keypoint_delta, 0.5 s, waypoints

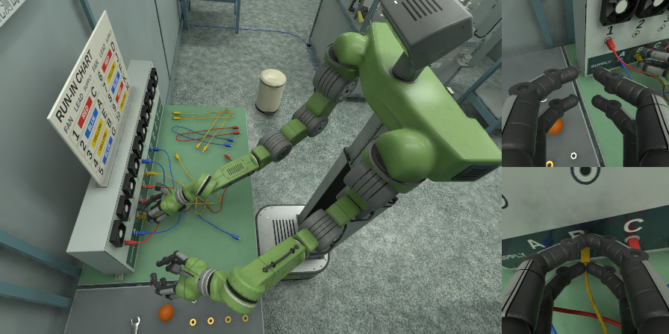R -279 870 365, -83 53 -19, -6 25 97, 0, tips 18 -3 146, 18 6 147, -18 8 146, -18 -8 146. L -153 722 138, -80 56 23, 27 0 96, 15, tips 18 16 146, 18 -16 147, -18 -16 147, -18 16 146. Base. Camera 941, 9 82 56, 99 -11 0

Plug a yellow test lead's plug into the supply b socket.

R503503500498497500498497500t500533476i500454460m500457465r500543465 L497502500501500504498500495t500500501i500500500m500500500r500500500 B501500500
